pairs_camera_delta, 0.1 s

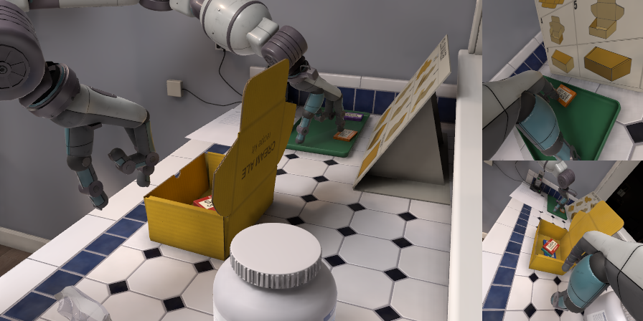R -167 34 680, 7 89 46, 70 -37 61, 31, tips 21 22 154, 22 93 154, 9 54 93. L 208 -75 1256, 1 91 41, -82 24 -52, 85, tips 21 13 152, 21 -129 153, 9 -54 93. Base. Camera 474, 0 -91 -41

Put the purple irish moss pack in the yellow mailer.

R: thumb thumb_x=+0 thumb_y=+0 thumb_z=+0 index index_x=+0 index_y=+0 index_z=+0 middle middle_x=+0 middle_y=+0 middle_z=+0 | L: position x=+5 y=+0 z=-5 grip=+1 thumb thumb_x=+0 thumb_y=+0 thumb_z=+0 index index_x=+0 index_y=+0 index_z=+0 middle middle_x=+0 middle_y=+0 middle_z=+0 | base forward=+0 left=+0 turn_left=+0.0
